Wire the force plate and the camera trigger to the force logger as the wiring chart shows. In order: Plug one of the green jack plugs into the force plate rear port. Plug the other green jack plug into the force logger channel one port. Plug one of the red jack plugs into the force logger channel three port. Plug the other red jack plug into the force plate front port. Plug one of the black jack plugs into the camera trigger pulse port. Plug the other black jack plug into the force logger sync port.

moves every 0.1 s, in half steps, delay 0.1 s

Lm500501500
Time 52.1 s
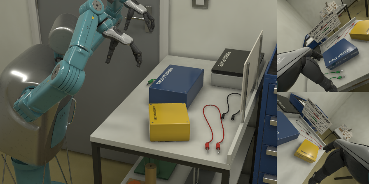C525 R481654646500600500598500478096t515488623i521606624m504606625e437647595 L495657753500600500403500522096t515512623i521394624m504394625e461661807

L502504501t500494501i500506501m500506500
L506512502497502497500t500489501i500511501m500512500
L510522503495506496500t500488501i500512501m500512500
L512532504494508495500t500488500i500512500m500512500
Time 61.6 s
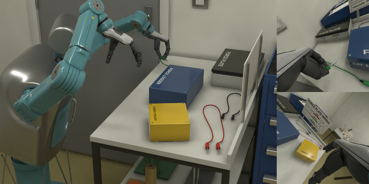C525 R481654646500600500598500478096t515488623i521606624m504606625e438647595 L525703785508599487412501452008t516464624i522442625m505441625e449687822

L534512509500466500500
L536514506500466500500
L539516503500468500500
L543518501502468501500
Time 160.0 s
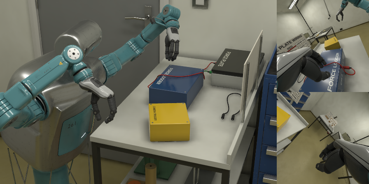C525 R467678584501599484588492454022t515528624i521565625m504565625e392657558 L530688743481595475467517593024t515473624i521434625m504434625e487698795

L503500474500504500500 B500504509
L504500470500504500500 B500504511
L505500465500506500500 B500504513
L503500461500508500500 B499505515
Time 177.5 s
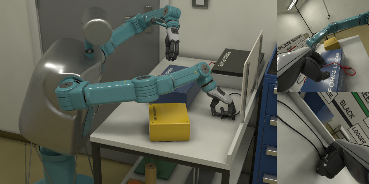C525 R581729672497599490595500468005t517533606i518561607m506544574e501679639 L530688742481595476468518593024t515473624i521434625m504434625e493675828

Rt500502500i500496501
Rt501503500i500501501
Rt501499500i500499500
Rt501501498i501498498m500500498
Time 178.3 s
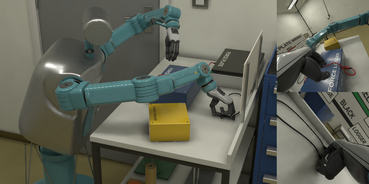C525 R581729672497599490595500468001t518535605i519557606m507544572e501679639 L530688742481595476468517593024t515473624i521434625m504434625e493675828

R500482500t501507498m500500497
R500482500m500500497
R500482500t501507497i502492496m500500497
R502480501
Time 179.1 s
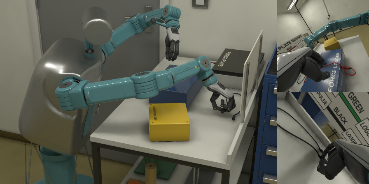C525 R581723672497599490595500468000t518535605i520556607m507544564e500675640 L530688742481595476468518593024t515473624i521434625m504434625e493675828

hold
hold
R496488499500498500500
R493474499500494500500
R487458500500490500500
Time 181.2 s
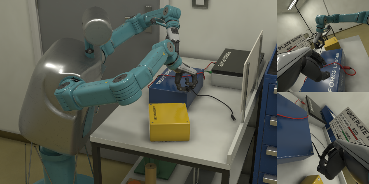C525 R543701678504599490593500537000t518535605i520556607m507545562e484665611 L530688742481595476468518593024t515473624i521434625m504434625e493675828

R440500510499472502500
R440502510499472502500
R441504512502472501500e481504476
R441502512502470501500e481502476
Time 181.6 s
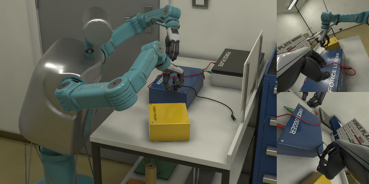C525 R530701680506599491583500556000t518536606i520557607m507545562e480667605 L530688742481595476468518593024t515473624i521434625m504434625e493675828

R440502513499470502500
R439502512499472502500
R440502510502472501500
R440502510502472501500
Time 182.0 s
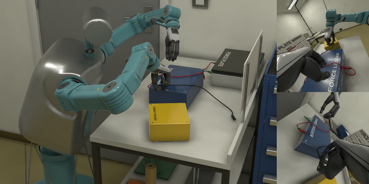C525 R518701683508599492570500572000t518535606i520557607m507545562e476668601 L530688742481595476468518593024t515473624i521434625m504434625e493675828

R441504512500472500500
R441508509499472502500
R442514505499470502500e484506485
R445520501502470501500
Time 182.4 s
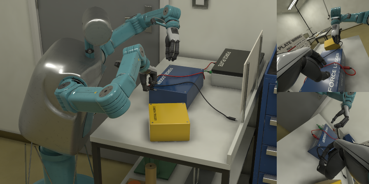C525 R505703685509599494553500585000t518535606i520557607m507545562e473670598 L530688742481595476468518593024t515473624i521434625m504434625e493675828

R447526498502470501500
R455536492500470503500
R466544485499474502500
R476546475500478500500t502507497
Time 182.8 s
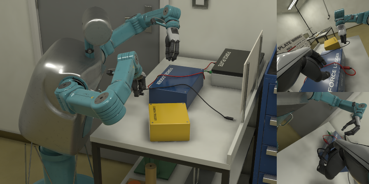C525 R495709684510599497534500594000t518535606i520557607m507545562e470674594 L530688742481595476468518593024t515473624i521434625m504434625e493675828

R482544468500480500500
R486536457500482500500
R488528449500484500500
R487520443500486500500
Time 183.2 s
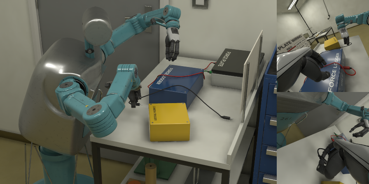C525 R491718675511599498519499598000t519535606i520556607m507545562e459684586 L530688742481595476468518593024t515473624i521434625m504434625e493675828

R488516441499488502500
R490512443499490502500
R493508442498490499500
R494508441498490499500
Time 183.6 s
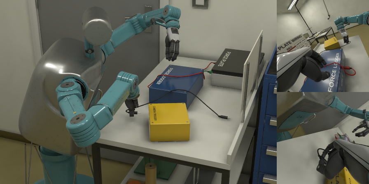C525 R489720664511599499512499599000t519535606i520556607m507545562e449687582 L530688742481595476468518593024t515473624i521434625m504434625e493675828

R494506438500492500500
R496506438500492500500
R498504439498492499500
R497504441497492500500
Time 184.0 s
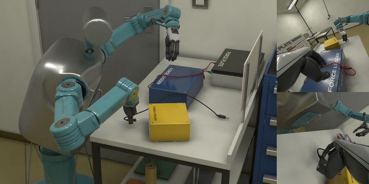C525 R488722652512599500506499600000t519535606i520556607m507545562e436690579 L530688742481595476468518593024t515473624i521434625m504434625e493675828

R498504442499492502500
R504504444500492500500
R513502449498494499500
R522502466498496499500i500491494
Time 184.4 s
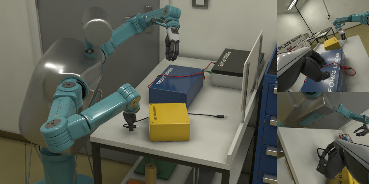C525 R488722640512599501500499600000t519535606i520556607m507545562e428690578 L530688742481595476468518593024t515473624i521434625m504434625e493675828

R524502486
R517502498
hold
hold
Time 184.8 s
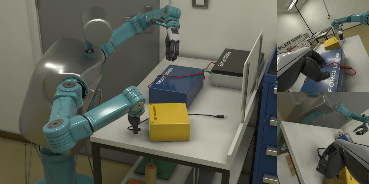C525 R492723637512599501499500600000t519535606i519556607m507545562e430691578 L530688742481595476468517593024t515473624i521434625m504434625e493675828

hold
hold
L499498486498500499500
R501500498 L497498469497498495500
L496498451495498491500
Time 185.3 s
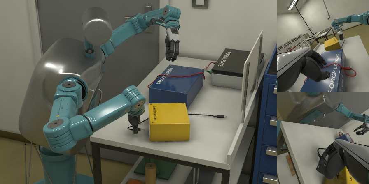C525 R492723637512599500499500600000t519535606i519556607m507545562e430691578 L530688741482595475468518593024t515473624i521434625m504434625e493675828

R503500500499498502500 L496496438492496488500
L494494431490496487500
R504500501 L494494431490496487500e515482479
L493494432492496488500
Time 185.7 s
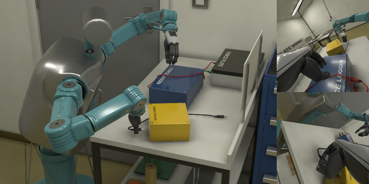C525 R493723637512599500498501600000t519535606i519556607m507545562e431691578 L529687727490595469467526591024t515473624i521434625m504434625e496674824

R504500501502498501500 L493496432492496488500
R506500499 L494500431490496487500
L494502431490496487500
R503500500 L493504430490496487500
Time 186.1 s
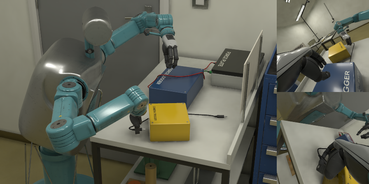C525 R494723637511599501497500600000t519535606i519556607m507545562e433691578 L528687711501593463468535588024t515473624i521434625m504434625e501669817

L491502431490496487500e515474463
R503500500500498500500 L493504432492498488500e513468459
R503500500 L496506432492496488500e514472457
L499508432490496487500
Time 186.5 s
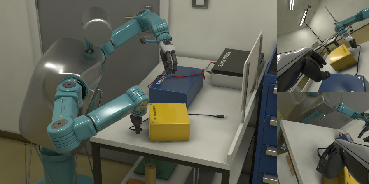C525 R494723637511599501496500600000t519535606i519556607m507545562e433691578 L527687698509590458469542585024t515473624i521434625m504434625e503665811

R503502500 L497508431490496487500
R503500500500498500500t500507498 L496508432490496487500
R503500500 L496510432491496485500
R503500500 L496514432493496487500
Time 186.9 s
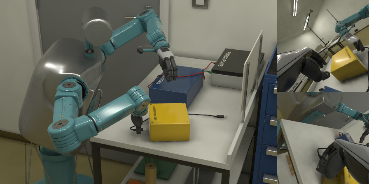C525 R495723637511599501495500600001t519535606i519556607m507545562e434691579 L527689683518586453471550581024t515473624i521434625m504434625e507662800

R503500500 L493514432492496488500
R503500500499498502500 L493514432490496487500
R504500501 L496516432490496487500
L497518431490496487500e521538432
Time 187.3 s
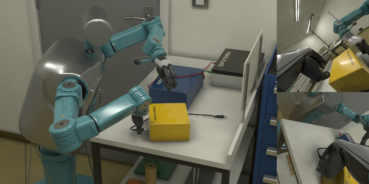C525 R495723637510599500494500600001t519535607i519556607m507545562e435691579 L526692669527582449474557578024t515473624i521434625m504434625e513667787

R503500500 L497518433492496488500
L497514446493498489500
R502502501502498501500 L499510460494498492500
L499506479
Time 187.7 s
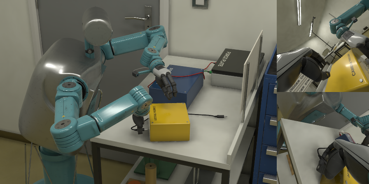C525 R496723637510599500494500600001t519535607i519556607m507545562e436691579 L526695656534576445477563574024t515473624i521434625m504434625e517674774

hold
hold
hold
hold
R503498500500500503500e507492501
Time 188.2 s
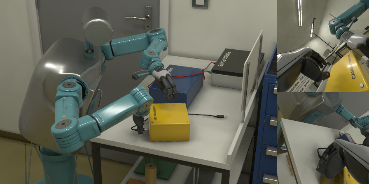C525 R496723637510600501493500600001t519535607i519556607m507545562e436691579 L526695655535575445477564573024t515473624i521434625m504434625e517677771

R506496499499500507500
hold
R503500500
R503500500
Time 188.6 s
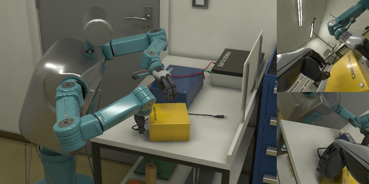C525 R496723637506600501493500600001t519535607i519556607m507545562e438690579 L526695655535575445477564573024t515473624i521434625m504434625e517677771

hold
R503500500
R503500500
R504500501
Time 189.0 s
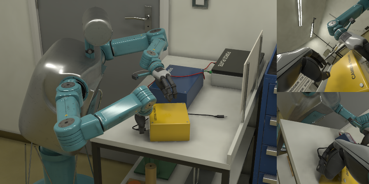C525 R497723637507600501493500600001t519535607i519556607m507545562e439690579 L526695655535575445477564573024t515473624i521434625m504434625e517677771

R503500500
R503500500t499507497
R503500500
R504500501
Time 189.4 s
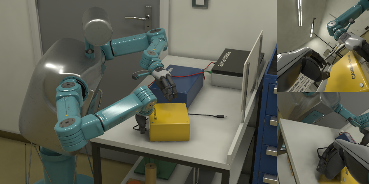C525 R498723637507600501493500600001t518535607i519556607m507545562e439690579 L526695655535575445477564573024t515473624i521434625m504434625e517677771

R504500501
hold
R503500500
hold
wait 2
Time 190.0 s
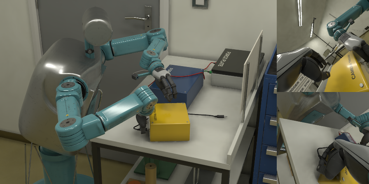C525 R498723637507600501493500600001t518535607i519556607m507545562e440690579 L525695655535575445477564573024t515473624i521434625m504434625e517677771

R504500501
R506500499
R507500501
R507500501
R507500501
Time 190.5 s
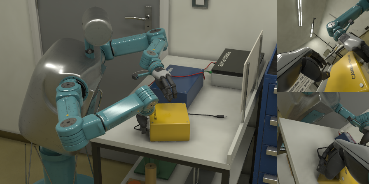C525 R499723637507600501493500600001t518535607i519556607m507545562e441690579 L525695655535575445477564573024t515473624i521434625m504434625e517677771

R508500499
hold
R507498501
R507498501
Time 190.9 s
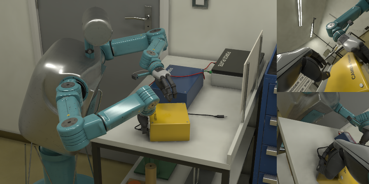C525 R499723637506600501493500600001t518535607i519556607m507545562e441690580 L525695655535575445477564573024t515473624i521434625m504434625e517677771

R510500500
hold
R511500499
hold
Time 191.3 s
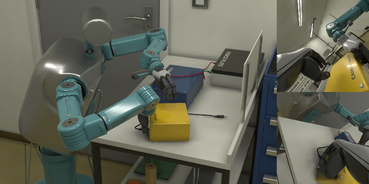C525 R500723637506600501493500600001t519535607i519556607m507545562e442690580 L525695655535575445477564573024t515473624i521434625m504434625e517677771

hold
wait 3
R504500498t499504498i501496497
R501498498t499500500i500499500
R500500500t500499500i500501500
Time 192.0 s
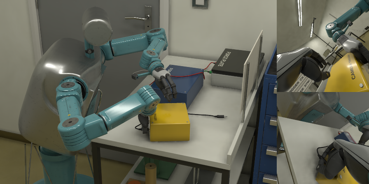C525 R500723637507600501493500600001t519535607i519556607m507545562e442690580 L525695655535575445477564573024t515473624i521434625m504434625e517677771

R499500502t500498500i500501500
Rt500498500i500502500
Rt500497501i500503499
R497500500501500493500t500497500i500502500
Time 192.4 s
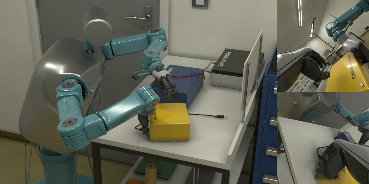C525 R500722637507600501493500600005t519532607i518559607m507545562e442690580 L526695655535575445477564573024t515473624i521434625m504434625e517677771

R496500499500498484500t499499499i499503500m500499503
R496500499500500482500t499501499m500499506
R497500500501500480500m500500507
R497500500501500480500m500500506
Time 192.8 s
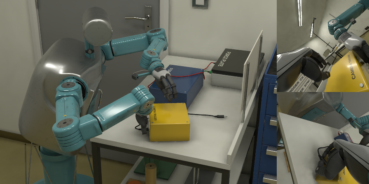C525 R500722637517599501493501600007t518531606i518562607m507544567e438690579 L525695655535575445477564573024t515473624i521434625m504434625e517677771

R496500499500500482500t499500500m500500506
R498500499m500499504
R500500500501500496500m500500502
hold
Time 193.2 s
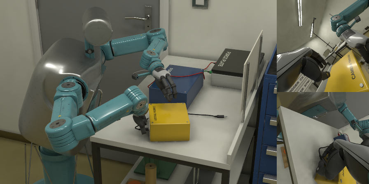C525 R500722637527596501493501600007t518531606i518562607m507543573e432691578 L526695655535575445477564573024t515473624i521434625m504434625e517677771

hold
Rm499500501
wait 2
Rt500505500i500496501
hold
R500502500i500495500
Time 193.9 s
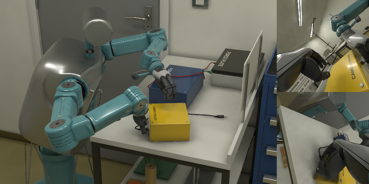C525 R500722637527596501493501600005t517532606i518562608m506543574e432691578 L526695655535575445477564573024t515473624i521434625m504434625e517677771

Rt500497500i501494500
Rt500499499i500498499
Rt501505497i501494496m500500498
Rt501512494i502491494m500500497
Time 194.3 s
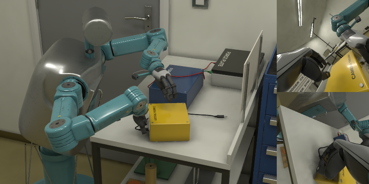C525 R500723637527596501493501600003t517533606i518557609m506543574e432691578 L526695655535575445477564573024t515473624i521434625m504434625e517677771

Rt501512494i502490494m500500497
Rt501512494i502489494m500500497
Rt501513494m500500497
Rm500500497
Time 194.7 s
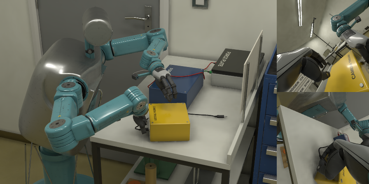C525 R500723637527596501493501600000t518535606i519556608m506543570e432691578 L526695655535575445477564573024t515473624i521434625m504434625e517677771

Rm500500497
hold
Ri502488493m500500497
hold
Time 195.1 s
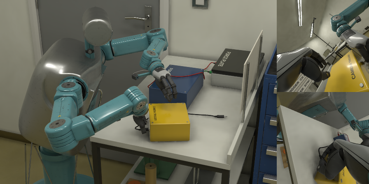C525 R500723637527596501493501600000t518535606i519556608m506543567e432691578 L526695655535575445477564573024t515473624i521434625m504434625e517677771

R502500501m501500497
R502500501
R502500501m500501498
R504502501
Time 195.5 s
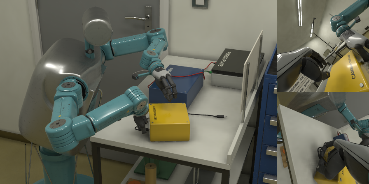C525 R500722636527596501494501600000t519535606i526555608m507544563e432691578 L526695655535575445477564573024t515473624i521434625m504434625e517677771

hold
R504500501t500513493m500501500
R506502502
R507502501
R507502501
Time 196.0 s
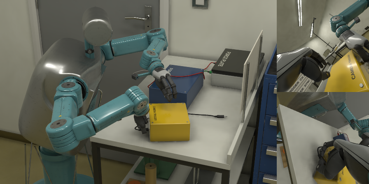C525 R501722637527596501494501600000t520535606i526555608m506545563e433691578 L525695655535575445477564573024t515473624i521434625m504434625e517677771

hold
R507502501t500513493i495489493
hold
hold
Rt501513494i500489494
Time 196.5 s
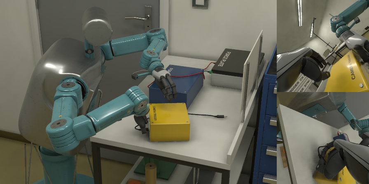C525 R501723637527596501493501600000t520535606i521556607m506545563e433691578 L525695655535575445477564573024t515473624i521434625m504434625e517677771

hold
hold
hold
hold
R510502498
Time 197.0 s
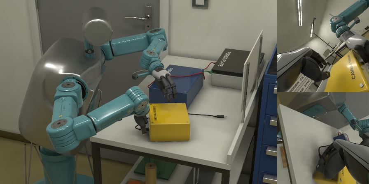C525 R501723637527596501493501600000t521536606i519556608m506545563e433691578 L525695655535575445477564573024t515473624i521434625m504434625e517677771

R511502499
R514502499
hold
R514502499t499512494i502489494
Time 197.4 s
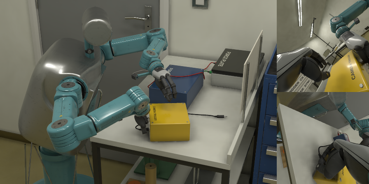C525 R501723637527596501492501600000t521536606i519556608m506545563e434691579 L525695655535575445477564573024t515473624i521434625m504434625e517677771

hold
R514502499
R514502499
R514502499
hold
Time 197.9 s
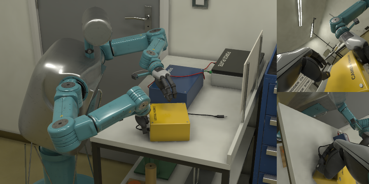C525 R502723637527596501492501600000t521536605i519556608m506545563e434691579 L525695655535575445477564573024t515473624i521434625m504434625e517677771

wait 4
R508502499
R504502498
R498502499t498511494i502489493
R496500499
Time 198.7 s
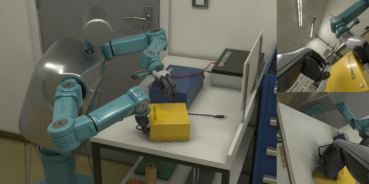C525 R502723637527596501493501600000t521536606i519556608m506545563e434691579 L525695655535575445477564573024t515473624i521434625m504434625e517677771

R493500499
R492500501
R492500501
R492500501
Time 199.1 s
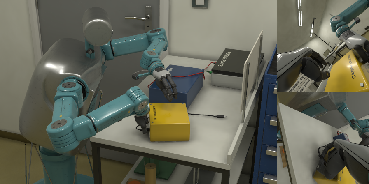C525 R501723637528596501493501600000t519535606i522556608m506545563e433691578 L526695655535575445477564573024t515473624i521434625m504434625e517677771

R492500501
hold
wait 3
Rt501506497i499493496 L501496514502502501500
R496498502t501500500i500499500 L504490529502504501500
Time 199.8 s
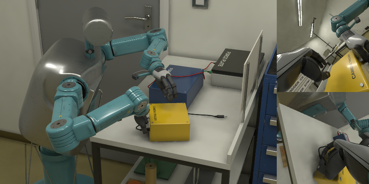C525 R501723636527596501494501600000t518535606i522556608m506545563e432691578 L526695655535576445477564573024t515473624i521434625m504434625e517676772

Rt500499500i500501500 L509484549502506504500
Rt500498500i501502500 L510480560502506507500e485464565
Rt500498500i501502499 L511480568504508508500e479460576
R497498500t500497501i500502499 L512482571504508508500e474460577
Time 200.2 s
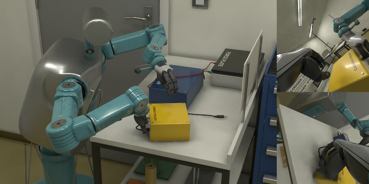C525 R500722637527596501493501600004t518533606i522558608m506545563e432690578 L527692665530577444478562575024t515473624i521434625m504434625e515670785

R497488500t500494500i499507499m500499504 L513486573505508509500e470464571
R497472500t499496500i497507500m500498507 L512488571505508509500e466458568
R496452499m500498507e504492498 L510490570504508508500e455450562
R496438502m500500506 L513492570504508508500e450446555
